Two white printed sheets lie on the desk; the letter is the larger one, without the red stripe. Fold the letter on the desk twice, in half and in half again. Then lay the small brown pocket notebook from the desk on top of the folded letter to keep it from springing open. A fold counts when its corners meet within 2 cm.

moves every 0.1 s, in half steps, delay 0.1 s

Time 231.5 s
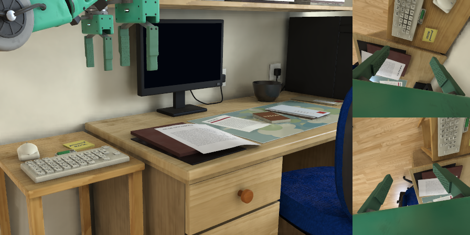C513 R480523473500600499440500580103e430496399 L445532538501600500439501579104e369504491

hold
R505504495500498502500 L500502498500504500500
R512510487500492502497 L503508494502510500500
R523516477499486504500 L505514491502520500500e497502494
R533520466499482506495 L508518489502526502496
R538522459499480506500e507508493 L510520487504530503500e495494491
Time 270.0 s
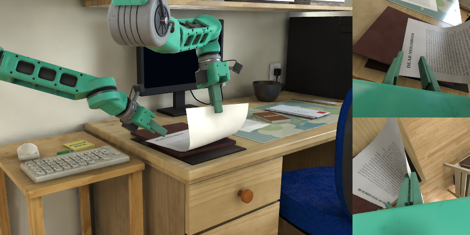C513 R529564516515594470540466415001e482498450 L490582536560559555568500426038e366505488

hold
L500500500500500500505
hold
hold
hold
L503506494500498500500
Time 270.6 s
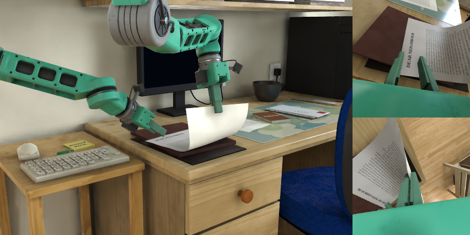C513 R529564516515594470540466415001e482498450 L490582536560559554568499426034e366505488

L504510486500496500500
L504514482500494500500
L502514484500494500500
L501514490
L501512496
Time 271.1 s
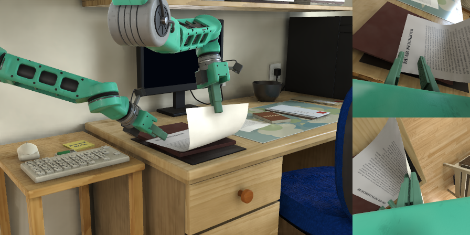C513 R529564516515594470540466415001e482498450 L491584533558559557570500429034e368506488

L500512500
L500510500
L498510500
L498510500498500500500
hold
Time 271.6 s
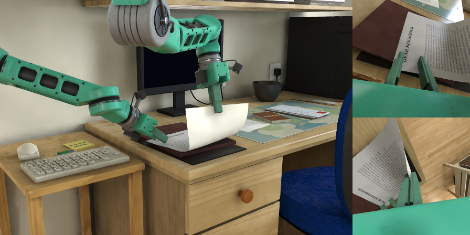C513 R529564516515594470540466415001e482498450 L491586532558558557571500429034e369507489

hold
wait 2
R500500500496500497500
R498500502493498495500
R498498502489494494500 L496510499
R496500503487492492500
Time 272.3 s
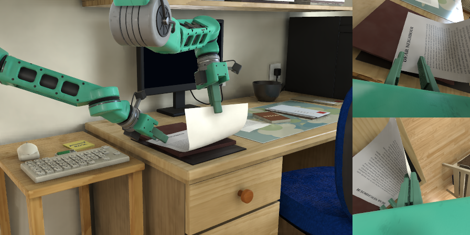C513 R528564516517593468540463416001e483498450 L491586532558558557571499429034e369507489

R495500505483492492500e518514516 Le500498500
R493500507481492489500
R491500509481490489500
R489502507481490489500
R487506510481490489500
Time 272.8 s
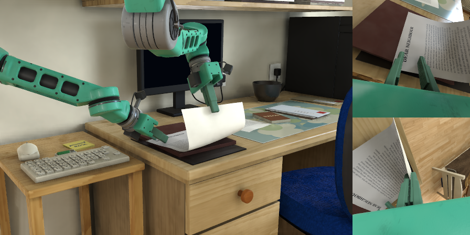C513 R527564518527586456542448425001e488499455 L491586532558558557571499429034e369506489

R486510512481490489500
R484512514483490490500
R482514514483490490500
R479516519485490490500
R477516523487490490500
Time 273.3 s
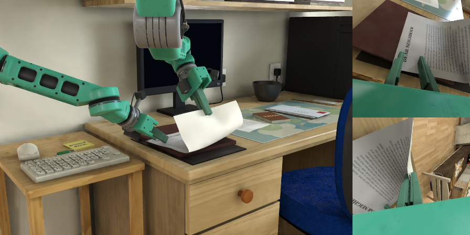C513 R523567521539575446543433439001e491499464 L491586532558558557571499429034e369506489

R474516527489492491500
R472516529489492492500e499490552
R472514529491492495500e498486550
R477512525494494497500e497488540 Le500502500
R482512518498496498500e496496528
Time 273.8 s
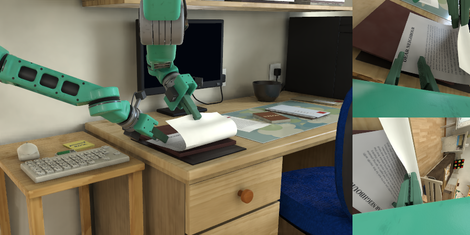C513 R516571528550565442541424450001e492498476 L491586532558558557571499429034e370505489

R486506514498496498500e497500520
R491502509
hold
hold
hold
